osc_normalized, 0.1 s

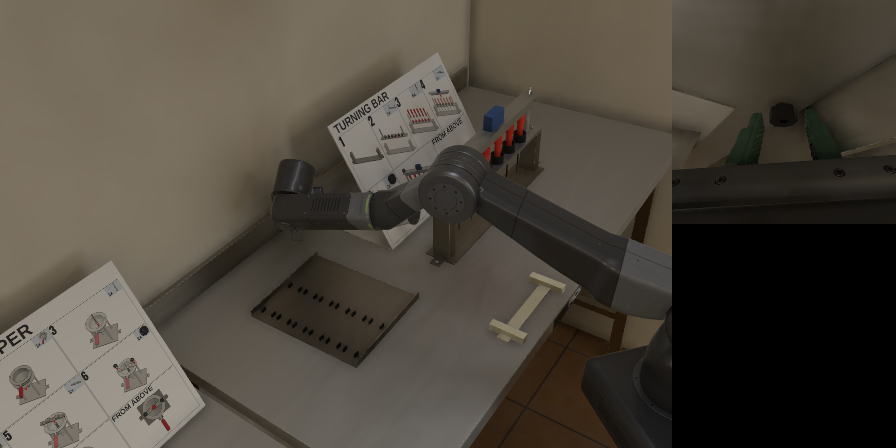R 688 553 29, 58 -6 -81, 12 99 1, 40. Base. Camera -613 656 962, 80 -11 -59, -20 -98 -9

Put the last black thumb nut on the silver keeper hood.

[0.006, 0.000, -0.008, 0.000, 0.000, 0.000, 0.60, 0.003, 0.001, -0.002]
